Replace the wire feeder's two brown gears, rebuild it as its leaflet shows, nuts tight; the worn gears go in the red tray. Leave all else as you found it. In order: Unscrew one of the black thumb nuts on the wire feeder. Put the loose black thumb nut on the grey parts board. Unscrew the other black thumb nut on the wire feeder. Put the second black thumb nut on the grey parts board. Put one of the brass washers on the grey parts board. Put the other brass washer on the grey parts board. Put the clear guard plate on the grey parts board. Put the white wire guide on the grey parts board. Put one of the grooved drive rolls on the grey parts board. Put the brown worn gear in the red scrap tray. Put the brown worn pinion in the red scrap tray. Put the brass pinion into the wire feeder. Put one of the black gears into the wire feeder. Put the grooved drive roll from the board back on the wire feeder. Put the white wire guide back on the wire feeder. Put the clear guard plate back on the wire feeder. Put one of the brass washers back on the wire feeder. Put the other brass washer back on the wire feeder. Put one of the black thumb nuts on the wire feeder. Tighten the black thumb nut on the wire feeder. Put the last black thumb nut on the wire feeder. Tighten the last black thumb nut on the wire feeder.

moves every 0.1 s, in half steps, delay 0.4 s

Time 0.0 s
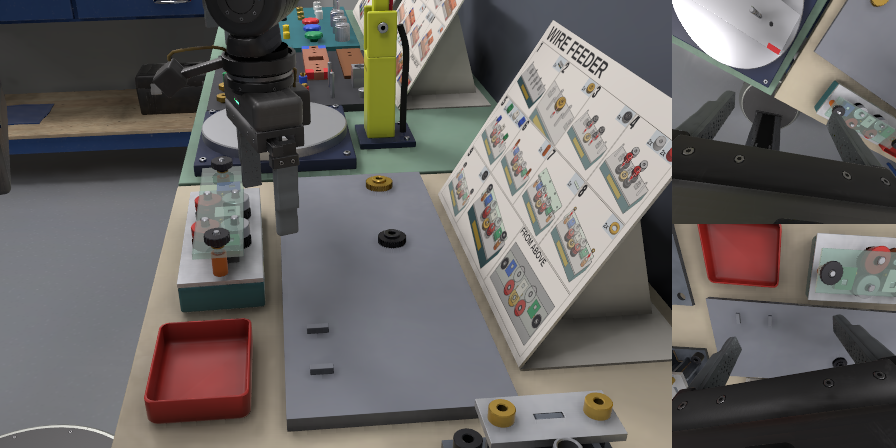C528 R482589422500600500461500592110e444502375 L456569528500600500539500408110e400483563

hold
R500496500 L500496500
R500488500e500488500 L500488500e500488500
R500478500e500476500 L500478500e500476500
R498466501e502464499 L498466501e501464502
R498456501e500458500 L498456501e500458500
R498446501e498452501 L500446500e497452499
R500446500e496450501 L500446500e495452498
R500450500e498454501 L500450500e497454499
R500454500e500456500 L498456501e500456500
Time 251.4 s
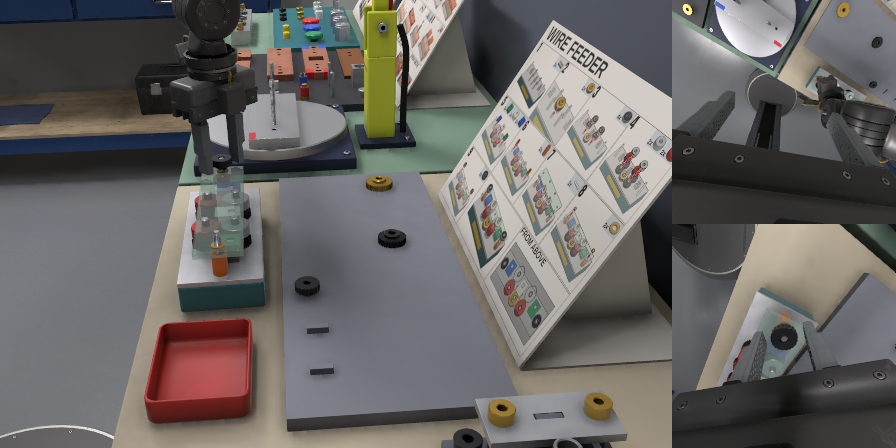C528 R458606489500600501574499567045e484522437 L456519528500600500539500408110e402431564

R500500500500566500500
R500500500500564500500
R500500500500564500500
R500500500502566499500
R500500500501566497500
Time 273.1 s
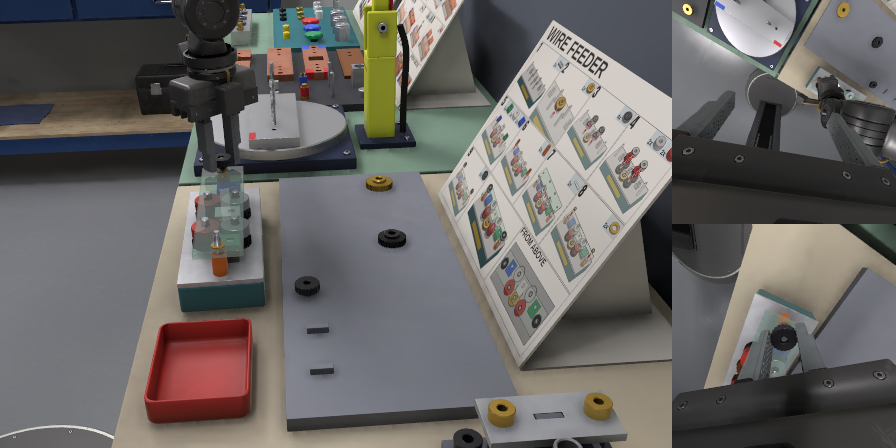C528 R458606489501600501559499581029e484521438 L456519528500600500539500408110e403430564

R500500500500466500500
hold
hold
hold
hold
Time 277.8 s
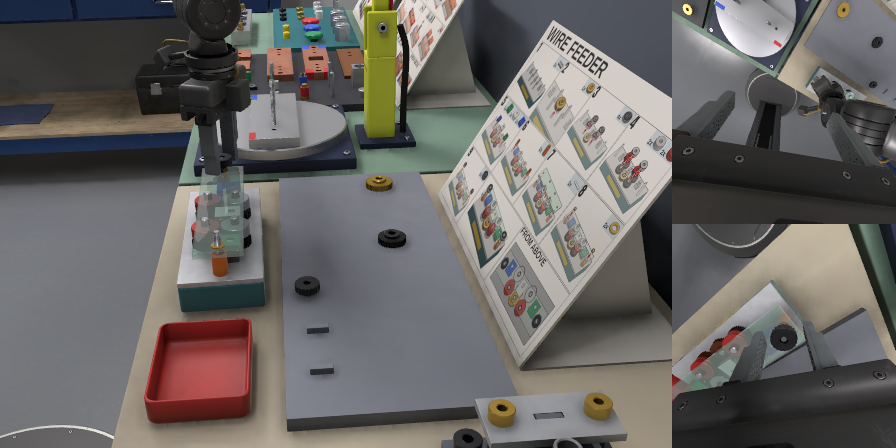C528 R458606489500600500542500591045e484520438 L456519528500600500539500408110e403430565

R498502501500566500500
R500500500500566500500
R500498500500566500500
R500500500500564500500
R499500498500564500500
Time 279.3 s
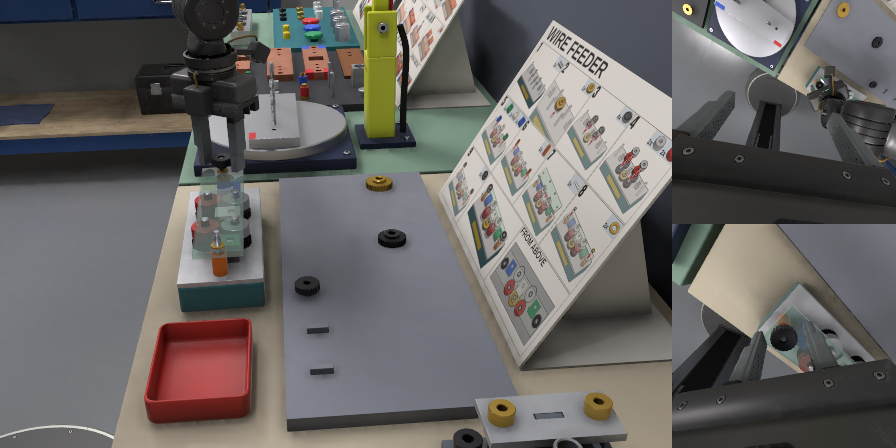C528 R458606489501600501582500443045e483525436 L456519528500600500539500408110e403430565

R501498502500564500500
R500500500500564500500
R500500500500566500500
R500500500500554500500
R500500500500530500500
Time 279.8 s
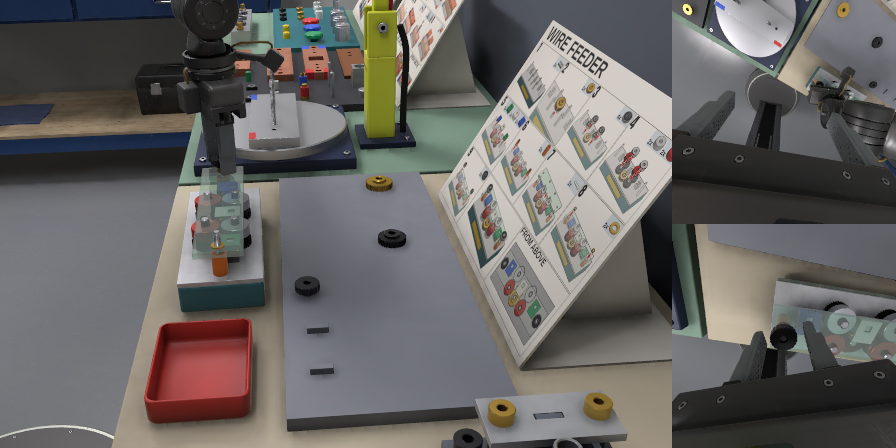C528 R458606489501600500537500407045e483525437 L456519528500600500539500408110e403430565

R500500500
hold
hold
hold
hold
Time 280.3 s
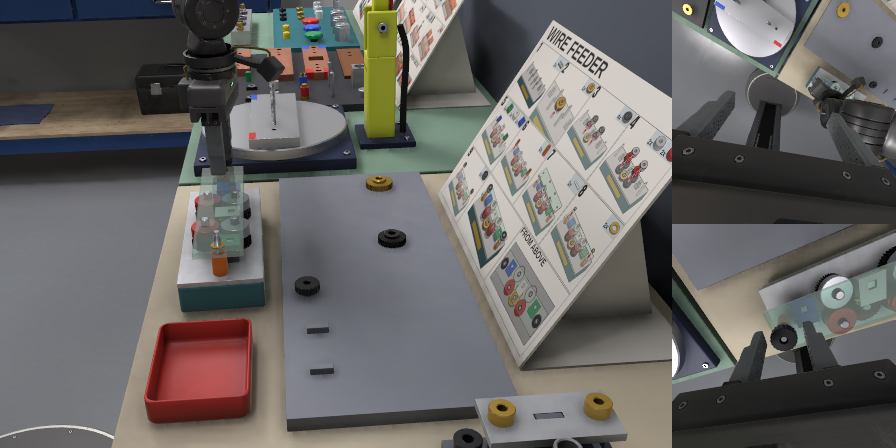C528 R458606489501600500496500400045e483525437 L456519528500600500539500408110e403430565

hold
R498500501500500500497
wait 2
R500500500500500500497
hold
R500498500500500500497
hold
R500500500500500500497
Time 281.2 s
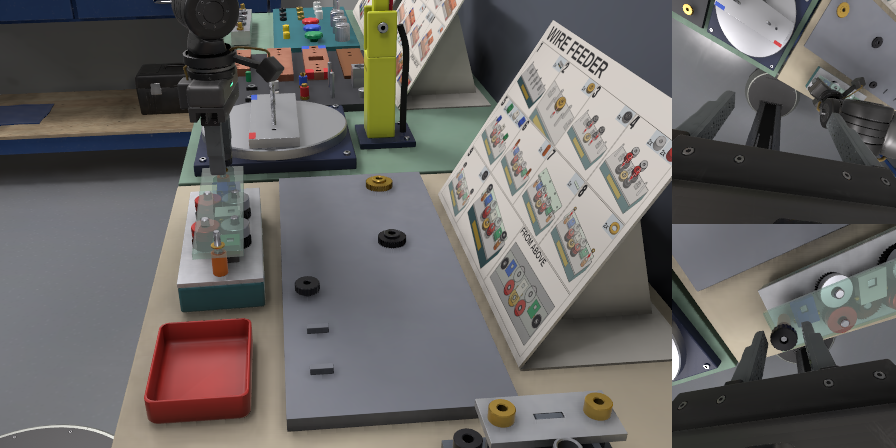C528 R458606489501600500496500400038e483525437 L456519528500600500539500408110e403430565

hold
R500500500500500500497
hold
R500500500500500500497
hold
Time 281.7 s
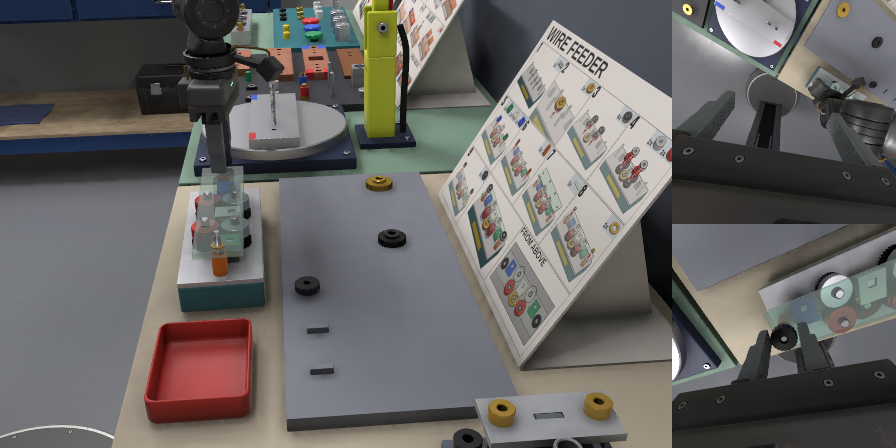C528 R458606489501600500496500400032e483525437 L456519528500600500539500408110e403430565

R500500500500500500497
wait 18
R500500500499484498500
R500500500499454498500
R498500501500428500500
R498500501500418500500
R498500501498414501500
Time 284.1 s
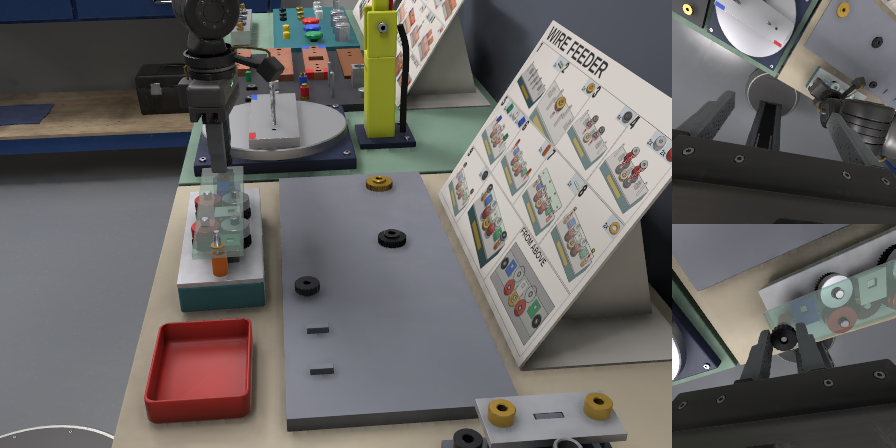C528 R458606489501600500500500400029e483524437 L456519528500600500539500408110e403430565

R500500500498416501500
R500500500500416500500
R500500500500416500500
R500500500500416500500
R500500500500416500500
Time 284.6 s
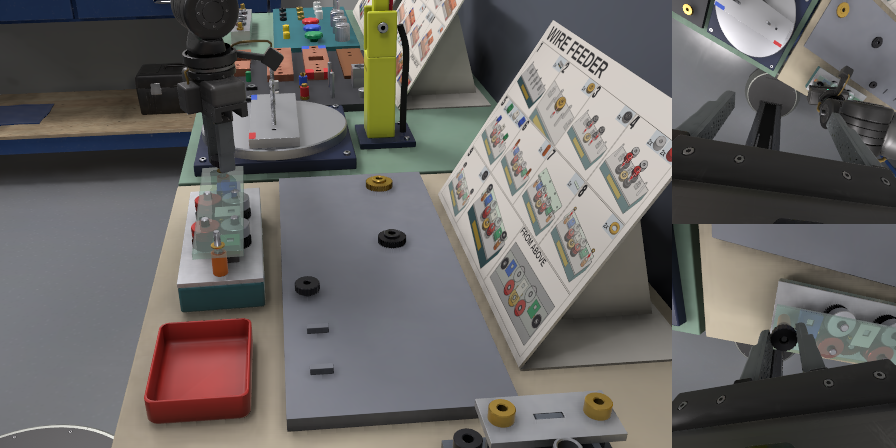C528 R458606489501600500564499423029e483523438 L456519528500600500539500408110e403430565

R500500500500416500500
R498498501498416501500
R498498501498416501500
R500500500500416500500
R500500500500416500500
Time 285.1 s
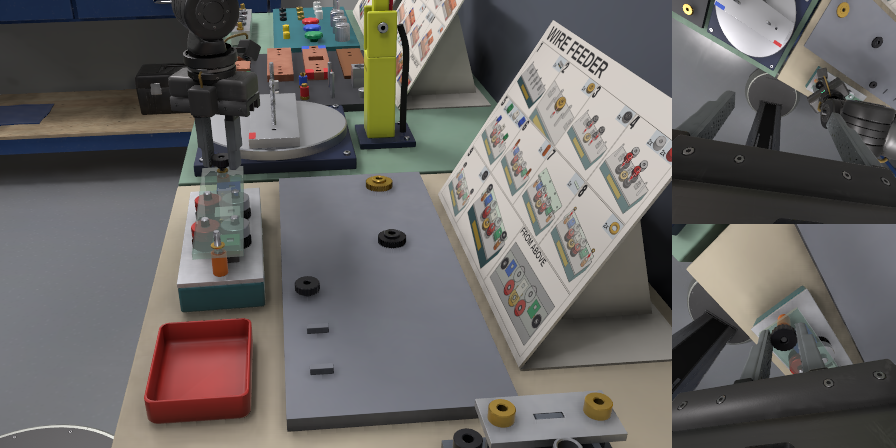C528 R458606489501600501599499487029e483522437 L456519528500600500539500408110e403430565

R500498500500414500500
R498498501500416500500
R498500501500416500500
R500500500500416500500
R500500500500416500500
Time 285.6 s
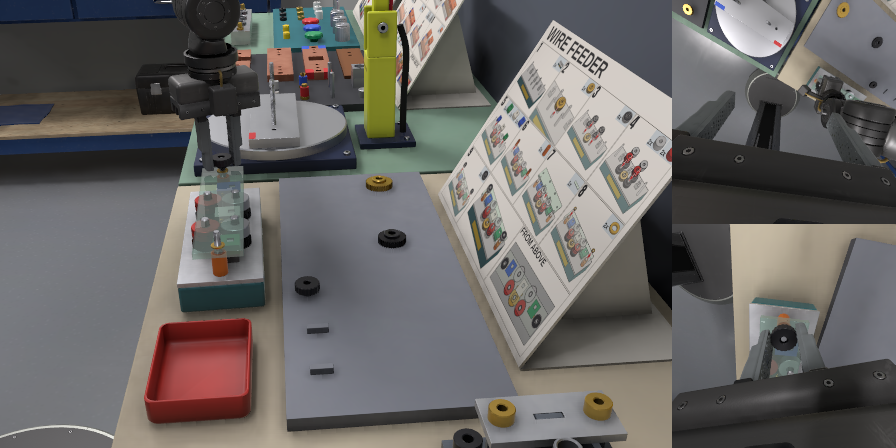C528 R458606489500600501581499558029e483521438 L456519528500600500539500408110e403430565

R500498500500416500500
R498498501500432500500
R498500501500462500500
hold
R500500500
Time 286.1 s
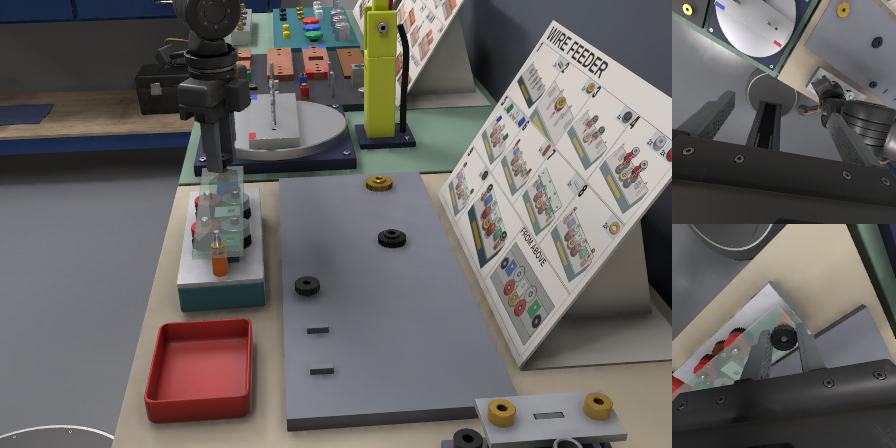C528 R458606489500600501520499598029e484520438 L456519528500600500539500408110e403430565

hold
R500500500500500500500
hold
R498498501e501492504
R500500500
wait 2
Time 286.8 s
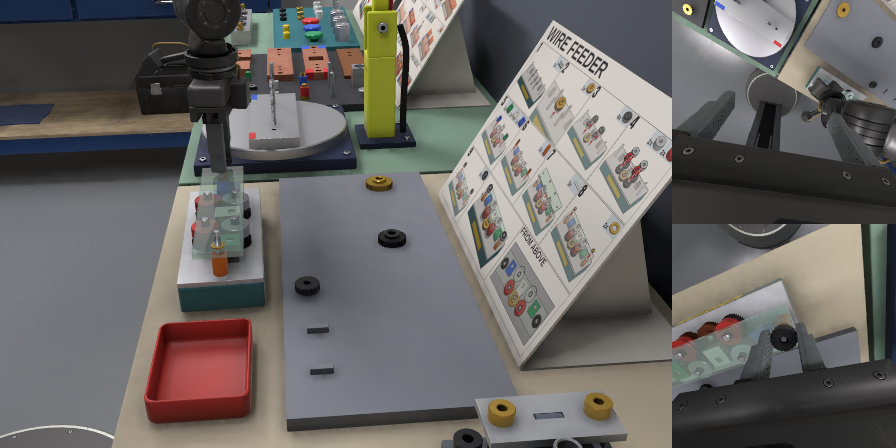C528 R458606489500600501503499600029e484519438 L456519528500600500539500408110e403430565

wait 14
R500500500500500500516
hold
hold
hold
hold
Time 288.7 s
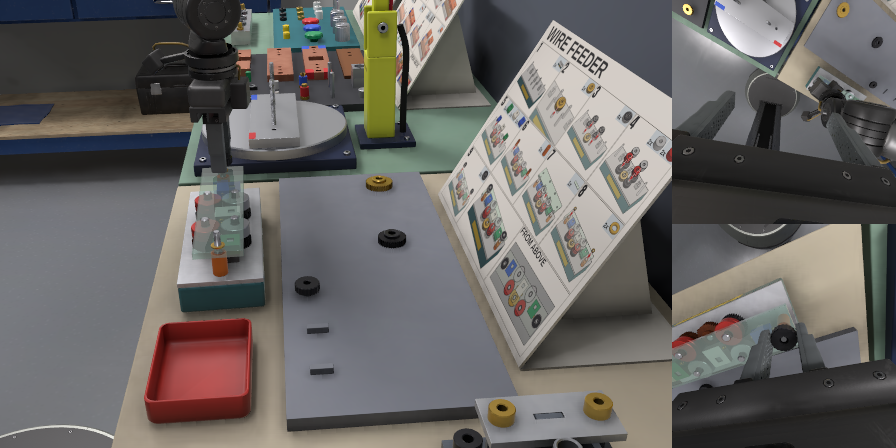C528 R458606489500600501504499600029e484519438 L456519528500600500539500408110e403430565

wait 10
Re501490504
R500498500
hold
Re501488504
hold
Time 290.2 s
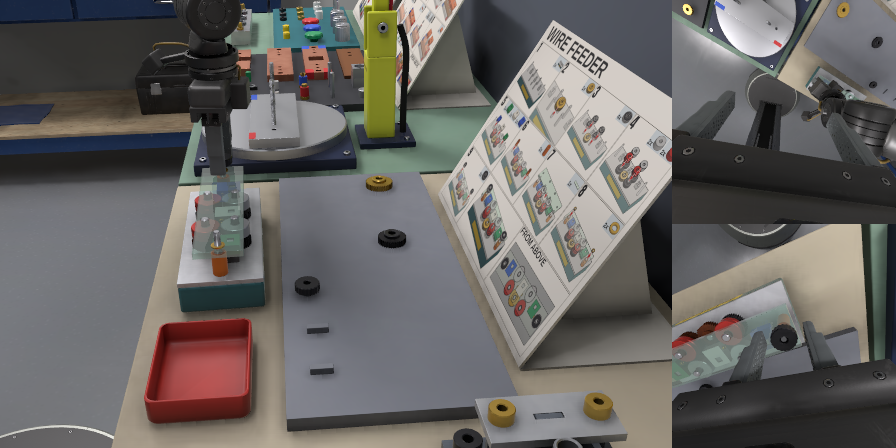C528 R458606489500600501504499600045e484518438 L456519528500600500539500408110e403430565

hold
hold
hold
R498498501500514500500
R498498501500538500500
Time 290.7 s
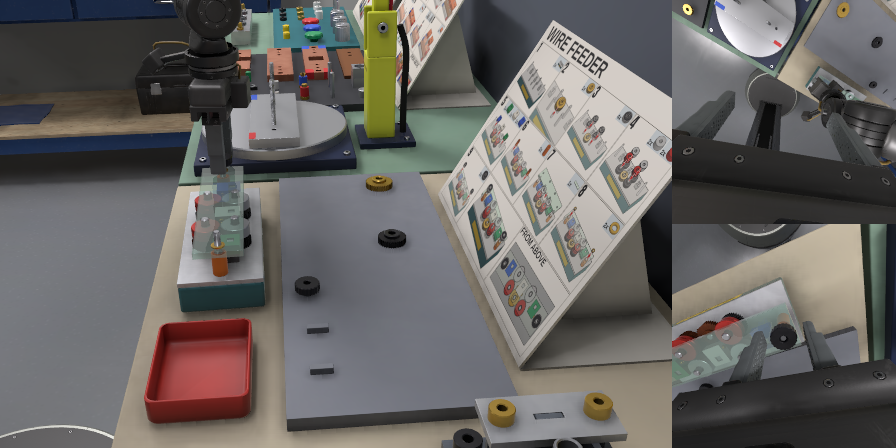C528 R458606489500600501504499600045e484516439 L456519528500600500539500408110e403430565

R498500501500558500500
R500500500500566500500
R500500500500566500500
R502500499502564499500
R500500500502564499500
R500500500500564500500
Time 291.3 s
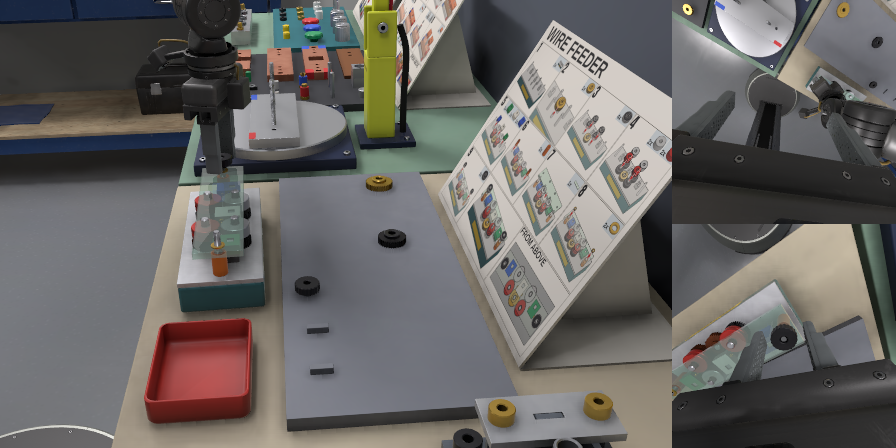C528 R458606489500600501532499595045e484517439 L456519528500600500539500408110e403430565

R500500500500566500500
R500500500500566500500
R500500500500564500500
R500500500500564500500
R500500500500566500500
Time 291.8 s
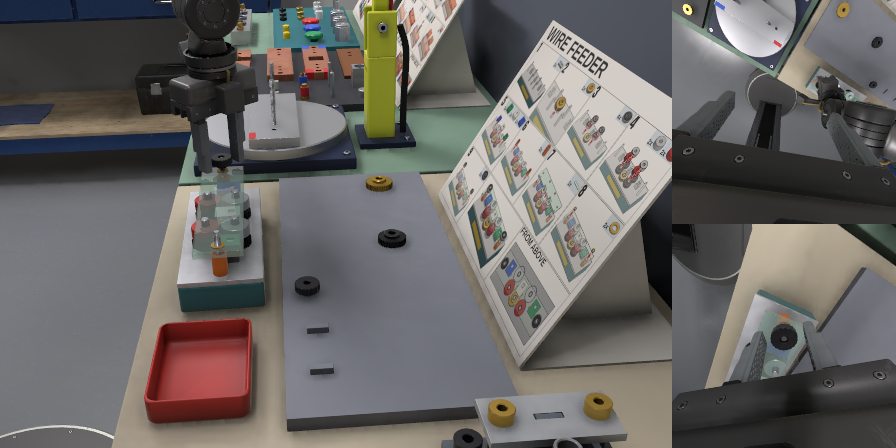C528 R458606489500600501579499562045e484519438 L456519528500600500539500408110e403430565

R500498500500566500500
R500500500500566500500
R497500499500564500500
R497500499500566500500
R500498500501564497500
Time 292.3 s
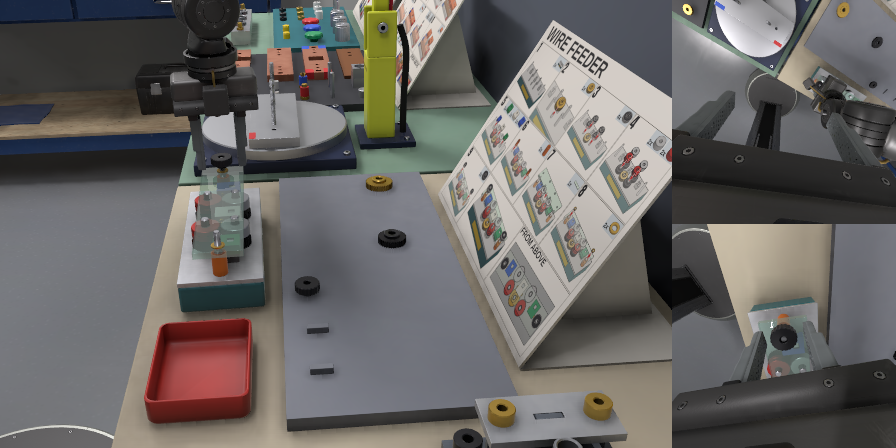C528 R458606489501600501600499508045e483520438 L456519528500600500539500408110e403430565

R500500500501564497500
R500500500500564500500
R500500500500566500500
R501500502500566500500
R500500500500566500500
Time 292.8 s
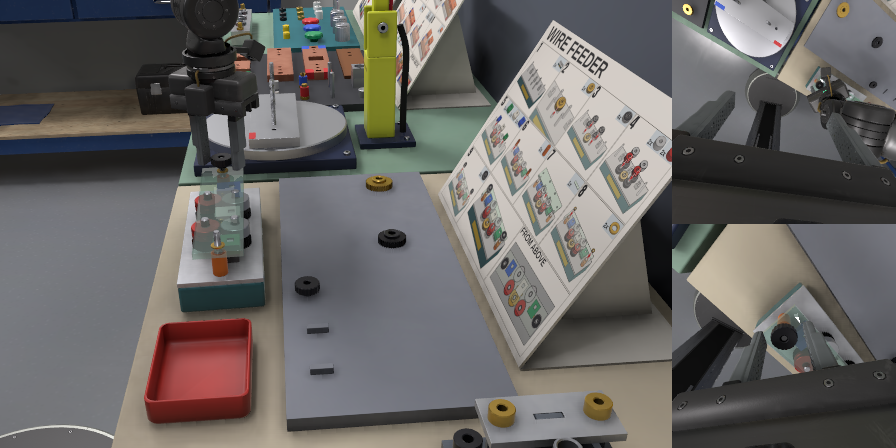C528 R458605489502600501588499452045e483522438 L456519528500600500539500408110e403430565

R500500500500564500500
R500500500500566500500
R500500500500566500500
R500500500500566500500
R500500500502550499500
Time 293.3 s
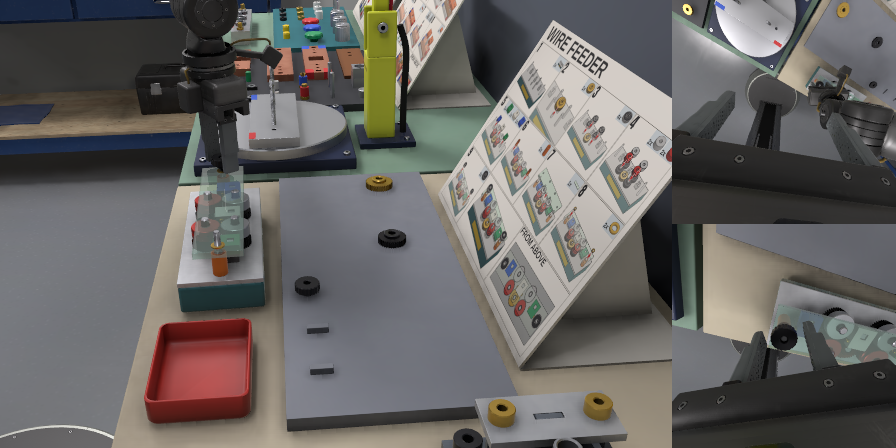C528 R458606489502600500547499412045e483524438 L456519528500600500539500408110e403430565

R498500501500526500500
hold
R500498500500500500500
hold
hold
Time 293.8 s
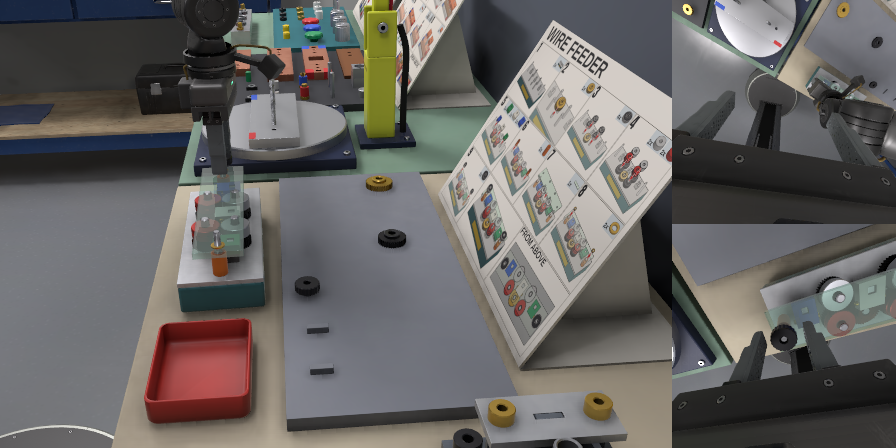C528 R458606489502600500497500400045e483524438 L456519528500600500539500408110e403430565

hold
hold
R500500500500500500497
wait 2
R500500500500500500497
hold
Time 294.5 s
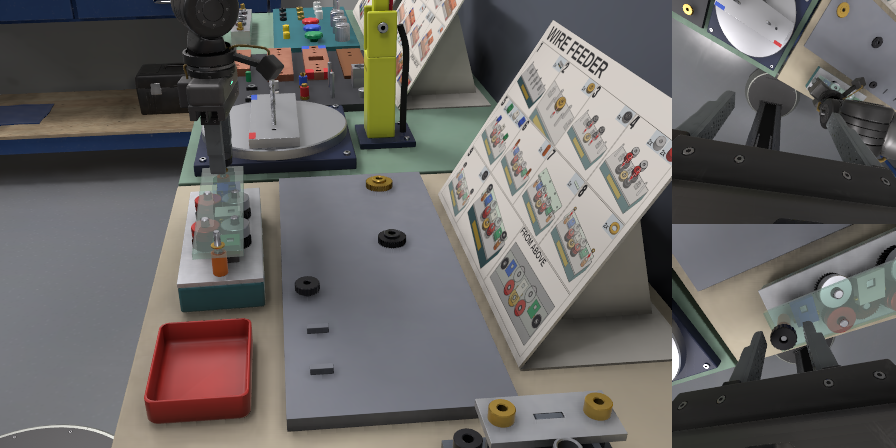C528 R458605489501600499496499400045e483524438 L456519528500600500539500408110e403430565

R500500500500500500497
hold
R498500501500500500497
hold
R500500500500500500497
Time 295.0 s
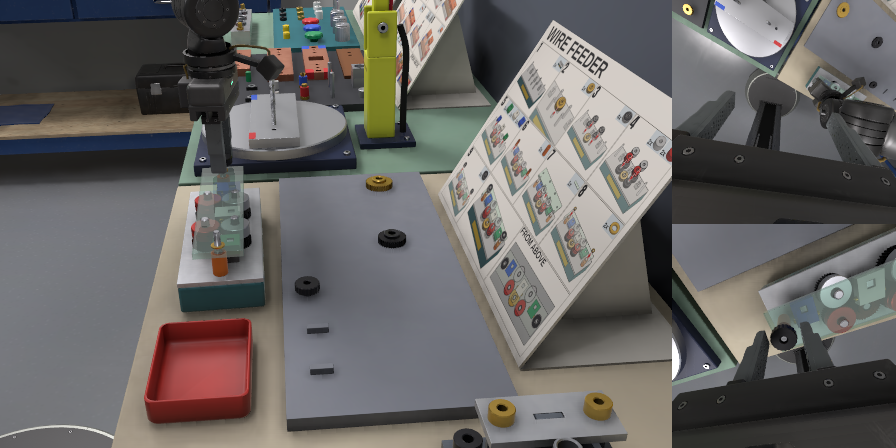C528 R458606489501600499496499400035e483524438 L456519528500600500539500408110e403430565

R500500500
R500500500500500500497
hold
R500500500500500500497
hold
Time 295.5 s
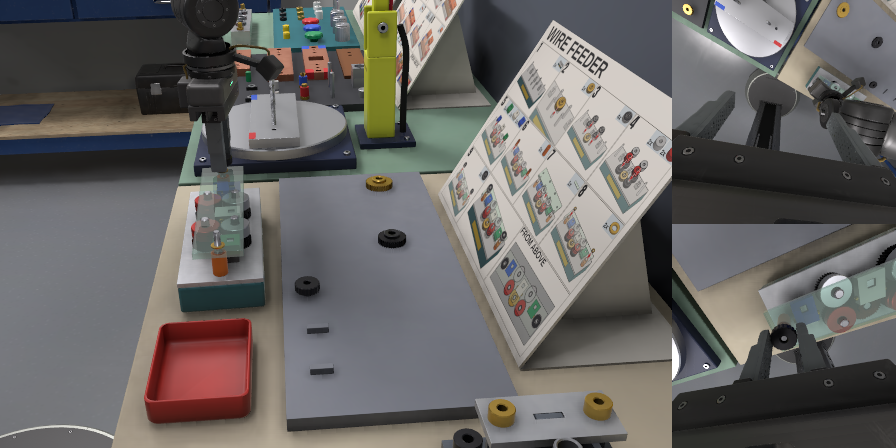C528 R458606489501600499496499400030e483524438 L456519528500600500539500408110e403430565

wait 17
R500500500500482500500
R500500500500450500500
R498500501500426500500
R498500501500416500500
R500498500499416498500
R500498500499416498500
R498500501500414500500
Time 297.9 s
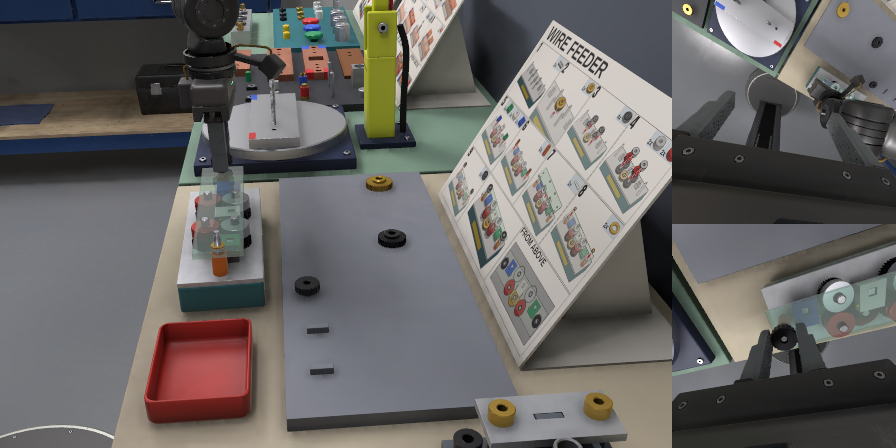C528 R458606489501600500518499402029e483523438 L456519528500600500539500408110e403430565

R498500501498414501500
R500500500498416501500
R500500500500416500500
R500498500500416500500
R499498498500416500500
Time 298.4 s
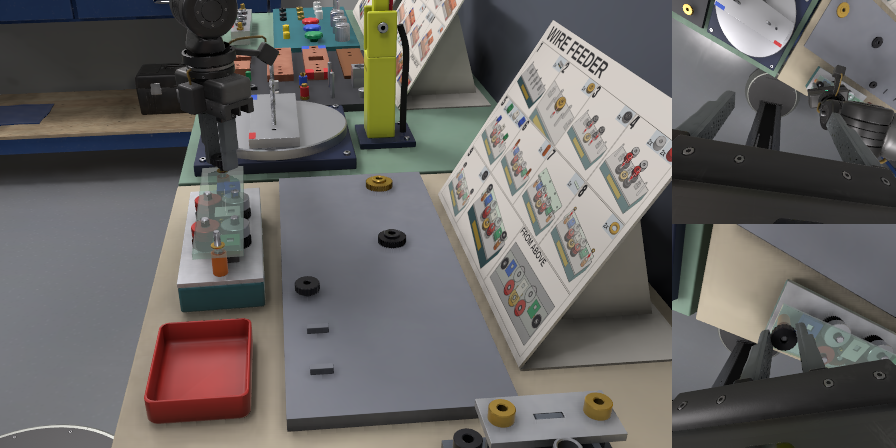C528 R458606489502600501581499441029e483522438 L456519528500600500539500408110e403430565

R500500500500418500500
R498500501500416500500
R498498501498416501500
R498498501498416501500
R500500500500416500500
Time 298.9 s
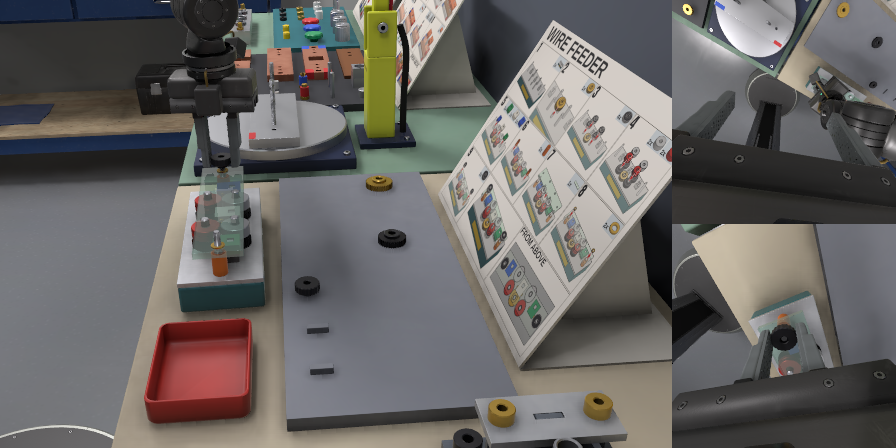C528 R458605489501600501599499511029e483521437 L456519528500600500539500408110e403430565

R500500500500416500500
R499500498500416500500
R500498500500416500500
R500498500500416500500
R500500500500434500500
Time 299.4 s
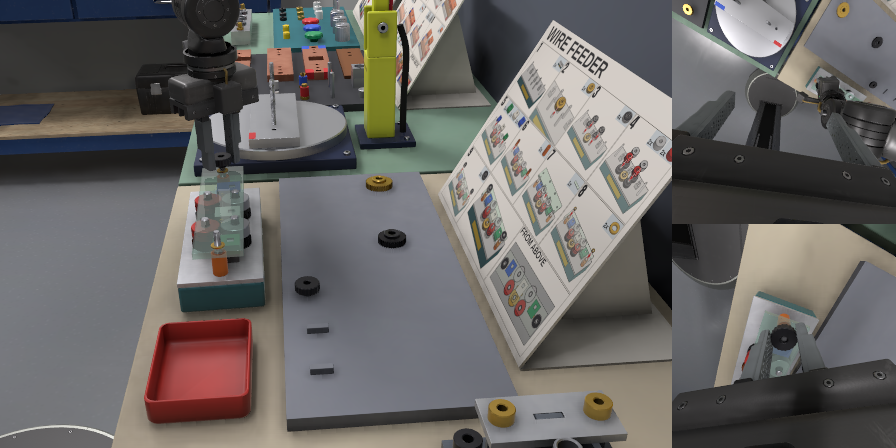C528 R458605489500600501565499576029e484520437 L456519528500600500539500408110e403430565

R500500500500466500500
hold
hold
hold
R500500500500500500500
